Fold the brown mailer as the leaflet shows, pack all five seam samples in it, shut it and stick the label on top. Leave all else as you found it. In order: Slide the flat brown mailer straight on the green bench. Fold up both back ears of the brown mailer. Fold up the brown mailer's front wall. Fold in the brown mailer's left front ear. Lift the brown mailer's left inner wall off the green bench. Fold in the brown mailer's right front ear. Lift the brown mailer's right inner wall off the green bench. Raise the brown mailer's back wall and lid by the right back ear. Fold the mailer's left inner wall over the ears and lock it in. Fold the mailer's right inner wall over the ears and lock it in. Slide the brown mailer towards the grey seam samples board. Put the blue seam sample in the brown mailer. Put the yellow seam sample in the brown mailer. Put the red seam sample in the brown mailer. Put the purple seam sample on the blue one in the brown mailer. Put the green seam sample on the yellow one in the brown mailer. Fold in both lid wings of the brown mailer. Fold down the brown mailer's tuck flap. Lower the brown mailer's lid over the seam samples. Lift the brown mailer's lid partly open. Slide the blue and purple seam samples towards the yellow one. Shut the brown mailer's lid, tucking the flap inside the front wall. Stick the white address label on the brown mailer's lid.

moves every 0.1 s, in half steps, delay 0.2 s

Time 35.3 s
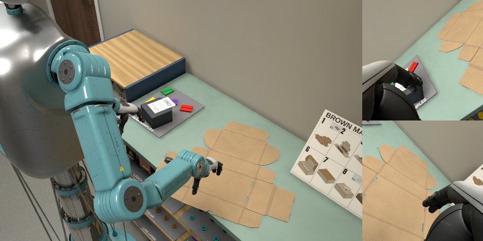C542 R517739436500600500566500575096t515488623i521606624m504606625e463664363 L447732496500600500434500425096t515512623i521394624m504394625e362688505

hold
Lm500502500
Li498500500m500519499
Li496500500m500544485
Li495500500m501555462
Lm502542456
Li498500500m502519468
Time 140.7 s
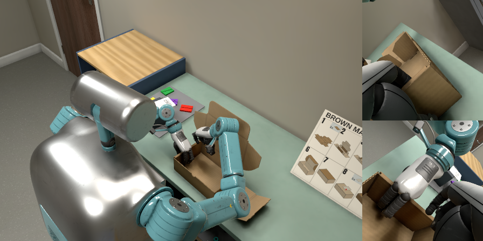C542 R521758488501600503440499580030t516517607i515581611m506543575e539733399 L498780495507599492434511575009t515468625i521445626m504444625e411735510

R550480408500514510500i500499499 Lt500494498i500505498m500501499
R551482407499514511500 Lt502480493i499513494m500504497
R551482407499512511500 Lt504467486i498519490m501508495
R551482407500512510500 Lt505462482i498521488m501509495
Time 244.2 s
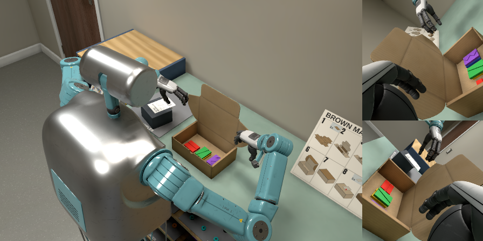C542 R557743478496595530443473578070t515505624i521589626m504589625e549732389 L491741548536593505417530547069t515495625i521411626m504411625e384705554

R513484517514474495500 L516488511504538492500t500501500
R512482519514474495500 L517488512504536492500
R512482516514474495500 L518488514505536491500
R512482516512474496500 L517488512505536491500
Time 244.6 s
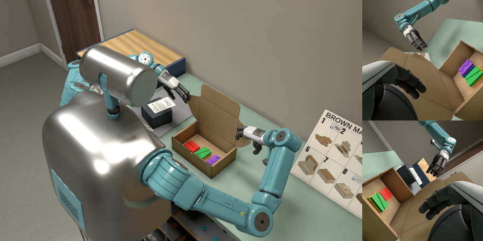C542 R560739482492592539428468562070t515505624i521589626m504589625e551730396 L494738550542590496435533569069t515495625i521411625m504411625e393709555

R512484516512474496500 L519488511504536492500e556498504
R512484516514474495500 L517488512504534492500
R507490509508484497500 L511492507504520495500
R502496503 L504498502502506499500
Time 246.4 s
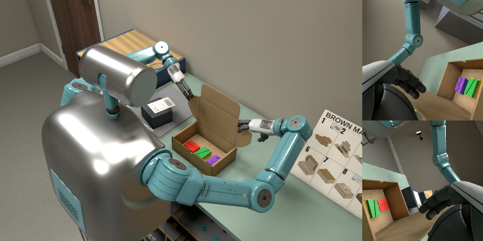C542 R562735491481586547409466525070t515505624i521589626m504589625e554722415 L503735552547586480478534591070t515496625i521411625m504411625e417709555

R462502539500500500500 L541504461500500500500
R472504529500514503500 L527502469498486501500
R483502513499528506500 L512502483496472501500
R490500503498536507500 L503500490493464501500e448508508
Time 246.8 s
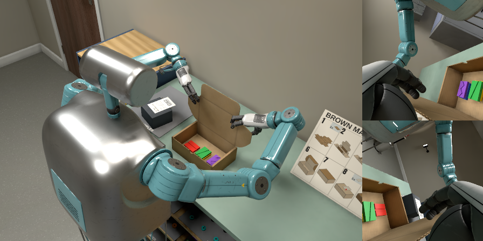C542 R555736499479586547408466519070t515505624i521589626m504589625e551723420 L511736545546586477483534593070t515496625i521411625m504411625e423711554

R490500500499536508500 L500500490491464502500
R490500497500534513500 L495500491487466503500
R489498496501532517500 L494500489484466502500
R488498494501532517500 L493500488483466501500
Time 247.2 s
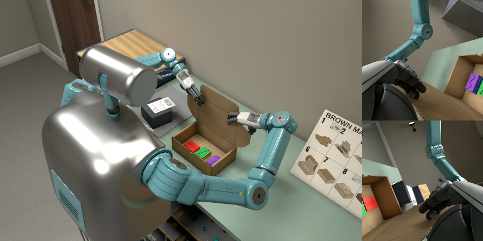C542 R553736500486586550418462542070t515504624i522589626m504589625e549731411 L512736543550586485460538583070t515496624i521411625m505411625e412713555

R486500495501532517500 L495500486482468499500
R485502497500532520500 L496500485479468499500m498499500
R482500499502532522500t502500501 L498500484479468499500t502499500
R478498502502530522500t503501501 L502498480477470500500
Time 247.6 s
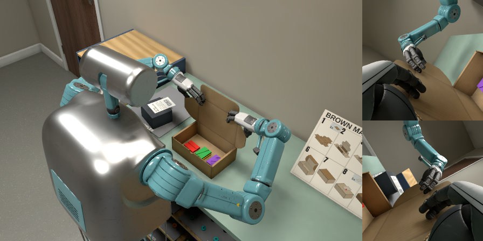C542 R550735499488584553435453560070t514504624i522589626m505589625e545737403 L510735540552584487441547566070t514496624i521411625m505411625e402714555

R476498506500528523500m500501500 L507498477476472501500t503499500
R471500518496524528500t504501501i500501500 L517498469472476504500t504498500m499498501
R467500526495518529500t503506500i499498500m500498500 L523498464474482505500t505498500e511490504
R476502518496510518500t503511500i499495500m500496500 L517500477482490503500m499498501e514490505
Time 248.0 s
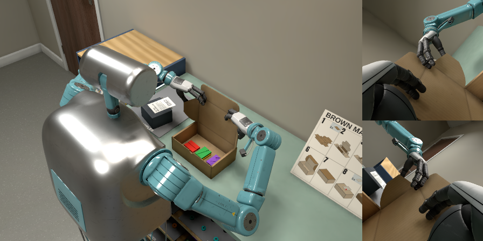C542 R546735500486582555459444572071t513503625i522590626m504589625e541742399 L511735536555582484429556543070t513497624i521411625m504412625e398714554

R491502507t502510500 L508500491t505497501m499498500
Rt502506500 L502500496498500501500t504497501
Rt502506500i500497500m500497500
Rt502496500i501504500m500504500 Lm500499500
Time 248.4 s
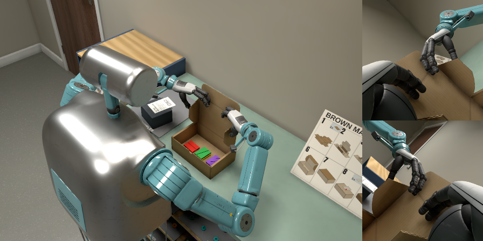C542 R542735502480582554470442576063t514508625i521585626m504585625e539743401 L514735531554581479425558532071t515497624i521411625m503410626e400713555

R498500501t502495500
Rt502495500
Lm501500500
Lm501500499
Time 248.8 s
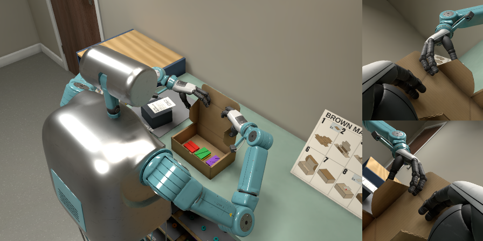C542 R542735503480581555470442576070t514503624i521588626m504588625e539743401 L514735531554582479425558533071t516496625i521411625m503410626e400713555

Rm500501500
Rt502501500 Lt502497500
R502502499504500505500t502499500i500503500m499505500 L500502503495500496500t502501500i500497500m500497500
R508502494512500516500 L493504508483502488500t501501500
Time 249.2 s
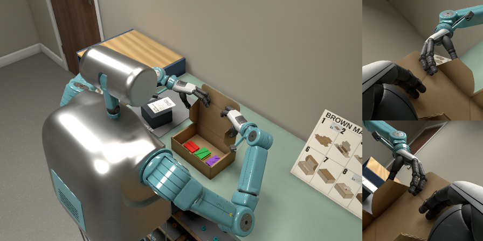C542 R542735503480582554469442576072t515502624i522589626m504589625e539743401 L514735531554582479425558533071t516496625i521411625m504410625e400713555

R511504489522500526500t502499500m499505500 L490504513474502480500t501502500
R512504486526500528500 L488504514470502475500
R512506486526498528500 L490506513470502475500t500501500
R513506487526498530500t501501500 L490506513470502475500t500501500
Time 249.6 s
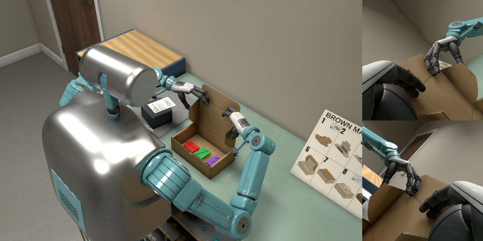C542 R543735501470572563477430568078t515500624i522592626m504594625e534748398 L513735533561572468432569525075t516498624i521408626m504407625e397724550

R513506487526498530500 L488506514470502475500
R513506487525498529500m500499499 L488506514470502475500
R511506489525500529500 L490506513469502473500e522566440
R510506487526500528500 L490508513469502473500t499500500e531568433
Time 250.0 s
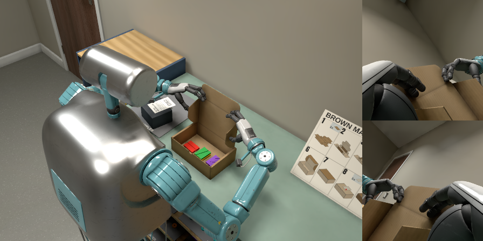C542 R545735498456550575493415553077t516501624i522592626m504594625e526753400 L510735535572551453446584509076t516499624i521408626m504407625e397737540

R509508488526498528500t500501500m500499500 L490508510470502475500m499500500e538562432
R510508490525498529500e479510516 L491508512470502475500e544550436
R508506491522498528500t500501501m500499501e486506505 L493508511471502479500e543540441
R508506494515500529500e485506504 L496508508472500486500e535528450
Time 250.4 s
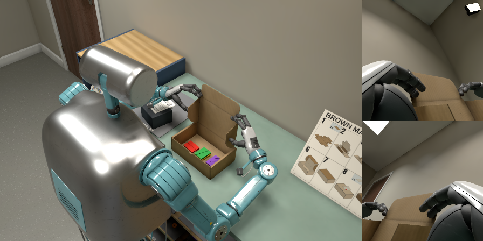C542 R547735496448525581511407535076t516501624i522592626m504593625e520756403 L508735537578525443463593490077t515499624i521408626m504407625e405750526

R509506498502502529500 L499508508472500499500m501500500e517520464
R508506504489502529500 L503508508471498512500e495510481
R508506507479504529500 L508512507472496522500
R508506507474504528500 L506514505471496528500
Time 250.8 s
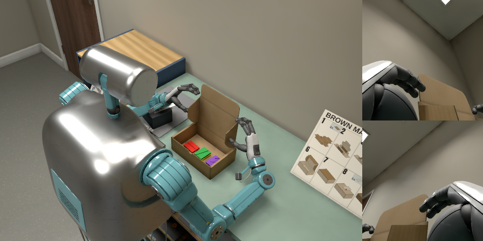C542 R549736495445508583531410529076t515501625i522592626m504592625e517757403 L508735540579508440469591471077t515500624i521408626m504407625e409754519

R506506505474504528500e494504476 L505510506472496529500
R508506507476506528500t501501500e497502477 L507506509474496528500
R508504507480504523500e504498476 L508504507477496523500
R505502504490502513500t501501500 L504502502t501499500
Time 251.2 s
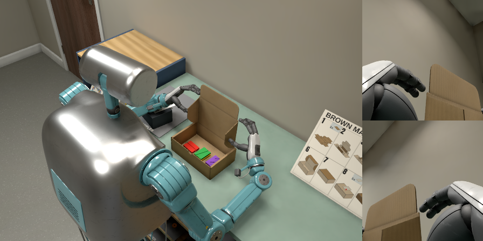C542 R551737496445512583550425544076t515501625i522592626m504592625e517758397 L509738541579512440453575453076t514499624i521408626m505407625e402753521

Rt501501499
hold
hold
L500500500498500501500
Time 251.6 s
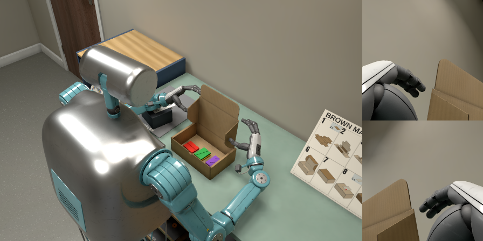C542 R552738497445512583557433548076t515501624i522592626m504592625e517757396 L510738542579513440449567447076t515499624i521408626m505407625e400753522

Lt502499501
R498500501
R496500501498500501500
hold
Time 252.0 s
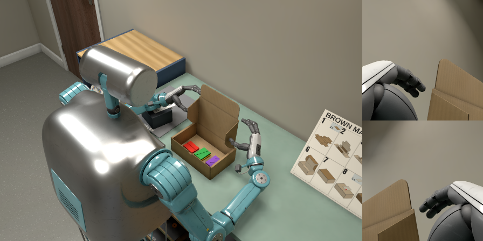C542 R552738497445512583557433548076t515501624i522592626m504592625e517757396 L510738542579513440448567446076t515499625i521408626m505407625e400752522

R500500500t500501501 Lt501499500
hold
Rt500505501m500499500 Lt501501499i500501500m500502500
R496502505492500509500i500497500m500495500 L505502496491500507500t500497500i500504500m500505501
R492504509483498521500t500504500 L508504491479502519500t500496500m500505500
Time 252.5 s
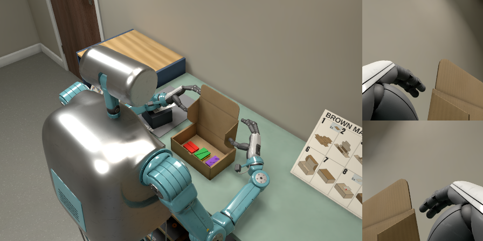C542 R552738497445513582557433548075t515502625i522592626m504592625e517757395 L510738542579513440448567447076t515499625i521408626m505408625e400752522

R487506510479496529500t501503500m500495500 L510506487473504524500t500495500i500504500m500505500
R489506511478496530500t501503500i500497500m500495500 L511506489471504525500i500505500m500505500
R489506511478496530500t501503500m500495500 L511506489471504525500t501496500m500505500
R489506511478496530500t501504500i500497500m500495500 L510506487473504524500t501495500i500505500m500505500
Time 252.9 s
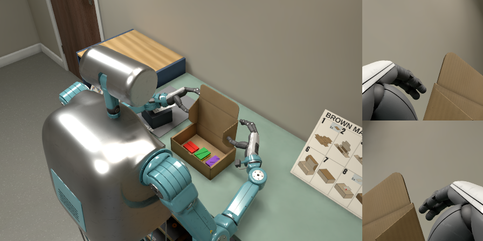C542 R550739499440514579566453558066t514506625i521588626m504586626e522755390 L512739540575514436438547438067t514495624i521413625m505414625e396748528

R489506511478498530500t501504500i500497500m500495500 L510506487473504524500t501495500i500505500m500505500
R490506510478498530500t501504500i500497500m500495500e547466476 L511506489471504525500t501495500i500505500m500505500
R490506510481496528500t501504500i500497500m500495500 L510506490474502522500t501495500i500505500m500505500
R493506511484498522500t501504500i500496500m500495500 L509504493479502519500t501495500i500505500m499505500
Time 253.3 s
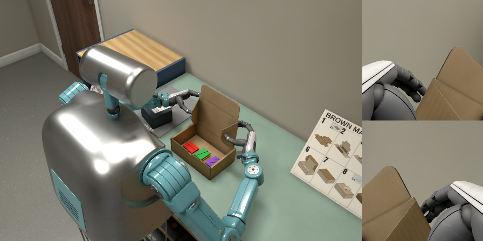C542 R547740501435513575572479566058t514510624i521585626m504580626e530749385 L514741537570513430429521433056t514491624i521419625m505420625e394740537

R494504512489500516500t501504500i500496500m500494500 L511504494484502512500t501495500i500505500m499505500
R496500511493500511500t501504500i500496500m500494500 L510502497489500506500t501495500i500505500m500505500
R499500511496500508500t501499500i500495500m500494500 L512500496494500502500t501495500i500505500m500505500
R499500511498500507500i500494500m500497500 L512500496495500504500t501496500i500505500m500505500
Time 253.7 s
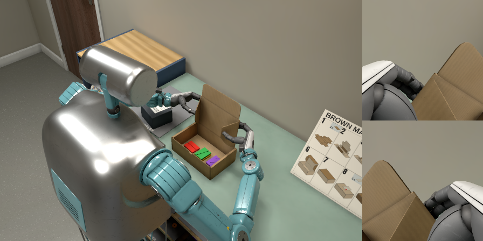C542 R546741503433511573573494568048t514514624i521580626m504573626e535745384 L516741536568511428427506432045t514485624i521425626m504426625e394735542

R497502512498500507500i500494500m500501500 L512500499495500504500t501500500i500501500m500501500
R499500511496500505500i500494500 L512500499494500502500t502493499i500504499m500501499
R500500510498500504500i500493500 L510500497494500502500
R501502507i500493500 L508500497t501492499i500504499m500503499
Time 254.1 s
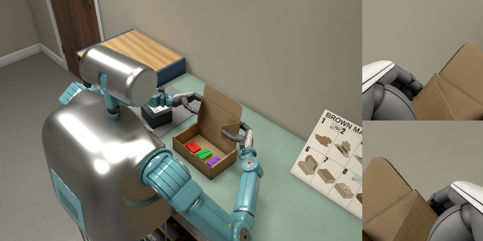C542 R546741505432509573573499568046t515512624i521573626m504572626e537745386 L518741535568509427427501432041t514484624i521428625m504429625e397734543

R499500506i500493500 L504500499i500504500
R501500504i500493499 L504500502t500496500m500503500
R501500504t501509499m500497499 L504500502t500496500i500504500m500503500
R501500504t501511499 L504500502t500495500m500503500
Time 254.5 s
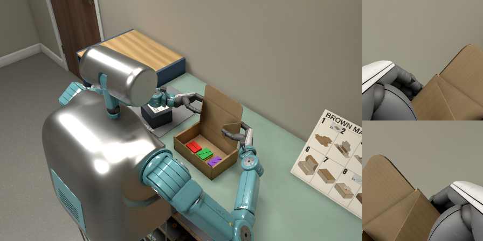C542 R546741507432509573573500568043t515511624i521566626m504573626e537745387 L519741535568509427427500432034t515480624i521431625m504431625e398733544

R501500504t501512499i499496499m500496499 L506500501t500494500i500504499
R502500503t500510499i499494498m500496499 Lm500503500
R502500503t500509499i499492498m500495499 L504500499t500494499i500504499
R502500503t500508499i500491498m500495500 L504500502t500493499i500504500m500503500e504494505
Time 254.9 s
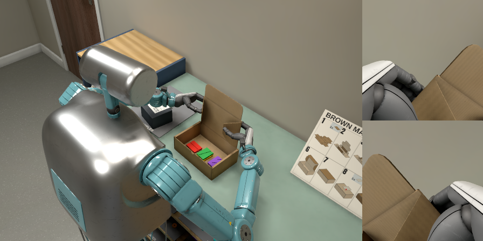C542 R546741507432509573573500568031t515520624i521563625m504568625e537745388 L520741536568509427427500432030t514478624i521433625m504433625e399733544

R501500504t500508499i500492498m500496500 L504500502t500492498i500505499m500504499
Rt500509499i500492498m500496500 L504500502i500505499
R500500503t501510498i500492498m500496499 Lt501493499i500505499m500504499
Rt501511498i500492498m500495499
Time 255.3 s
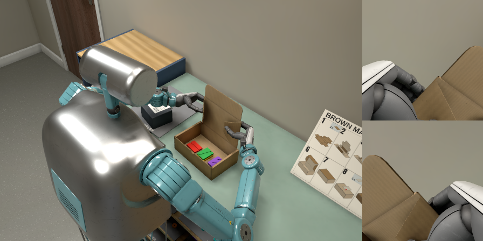C542 R547741508432509573573500568019t515526623i521556624m504563624e537745389 L521741536568509427427500432023t514474623i521436625m504436625e400733544

Rt501510498i499492498m500495499 Lt501494499
Rt500509498i499492498m500496499 Lt501492499i500504499m500503500
Rt500511497i499490497m500496499 Lt501491498i499505499m500504499
Rt501513496i500489496m500496499 Lt501490498i499506499
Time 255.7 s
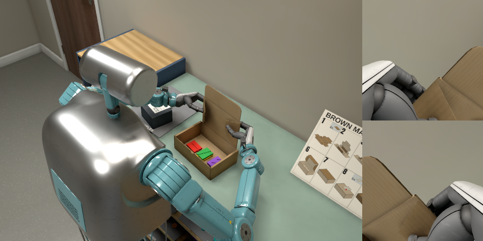C542 R547741508432509573573500568008t515532623i520552624m504557623e537745389 L521741536568509427427500432019t514472623i521438624m504438624e400733544

Rt501515496i500488496m500496500 Lt500496499i500503499m500502499
Rt501517495i499487495m500496500 Lt500502500i501499500m500499500
R500500500t501518494i498486494m501496499 Lt500504500i501497500m500497500
Rt501521493i498484494m501495499 Lt500504500i500496500
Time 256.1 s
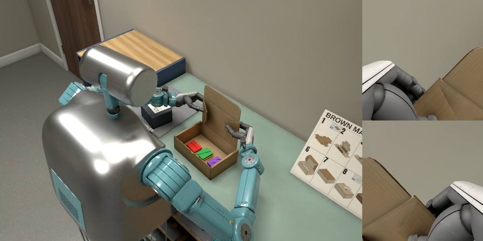C542 R547741508432509573573500568005t515532623i522551625m504553623e537745389 L521741536568509427427500432015t514470623i521440624m504439624e400733544

Rt502522492i498483493 Lt500504500i500496500m500496500
Rt502523492i500482492m500495498 Lt500504500i500496500m500496500
Rt503524491i501481491m500494497 Lt501510501i500490501m500489501
Rt502526490 Lt501511501i500490501m500490501
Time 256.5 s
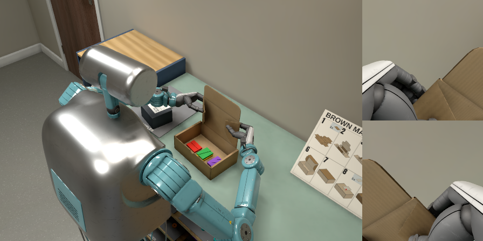C542 R547741508432509573573500568005t515532624i521550625m505552623e537745389 L521741536568509427427500432025t514475623i521435624m504435624e400733544

Lt501511501
Rt503528489i498480491m500494497 Lt501508501i500496500
hold
Rt503529488i498479490 Lm500499500
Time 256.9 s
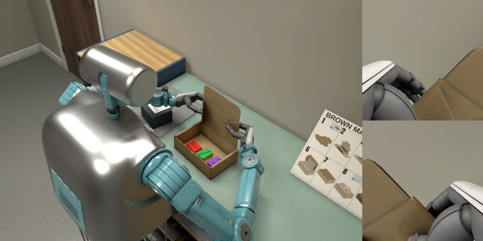C542 R547741508432508573573500568004t515532624i521550625m504551623e537745389 L521741536568509427427500432047t515487624i521425625m504425625e400733544

Rt503530487i497479489m500493496 Lt501499500
Rt503532486 Lt501497500
Ri497478488m501493496 Lt501496500
Rt504533485m501492496 Lt501495500
L503500498t501495500
L506500495t501495500
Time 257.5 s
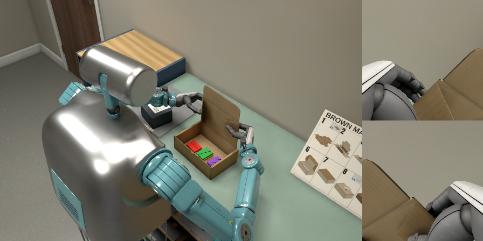C542 R547741508432508573573500568004t515531624i522550625m504551623e537745389 L521741536568509427427500432049t515489625i521424625m504424625e400733544

L509500493t501495500
L510500490t501495500
L508500491
hold
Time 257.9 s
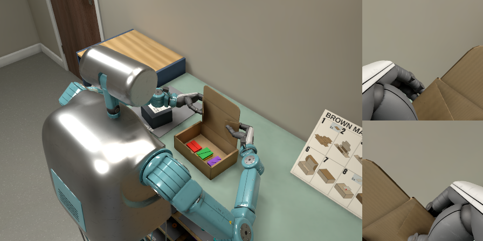C542 R547741508432509573573500568004t515531624i522550625m503551623e537745389 L522741535568509427427500432045t516485625i521424625m504424625e401733544

hold
Lt500499500
hold
Li500504500m500505500
Lt499500500
Rm502492495 Li500504500m500505500
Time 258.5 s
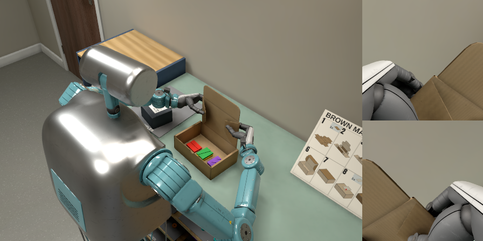C542 R547741508432509573573500568004t515532624i522550625m503551623e537745389 L523741534568509427427500432043t516483625i521425625m504424625e401733544

Li500504500m500505500
Li500504500m500505500
Li500504500m500505500
Li500504500m500505500
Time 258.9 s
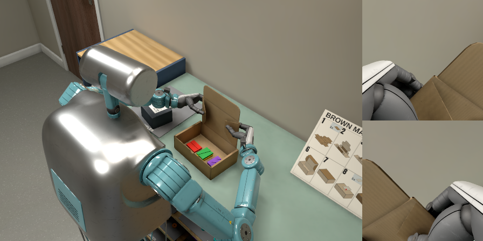C542 R547741508432509573573500568004t515532624i522550625m506551623e537745389 L523741534568509427427500432038t515483625i521430625m504431625e401733544

Li500504500m500505500
Rt503533485m499491494 Li500504500m500505500
Li500504500m500505500
Li500504500m500505500
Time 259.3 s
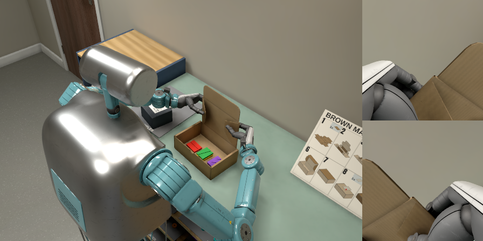C542 R547741508432509573573500568004t515531624i522550625m506551623e537745389 L523741534568509427427500432032t515483625i521435625m504437625e401733544

Li500504500m500505500
Li500504500m500503500
Li500504501m500500499
Li500504500
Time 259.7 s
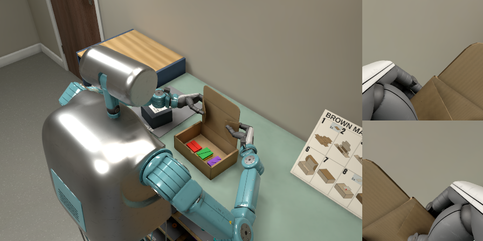C542 R547741508432509573573500568004t515531624i522549625m504551623e537745389 L523741534568509427427500432028t515484625i521440625m504442626e401733544

Li500506500
Lt500495500i500504500
Lt501483498i499509497m501504499
Lt502469492i498516492m501508497
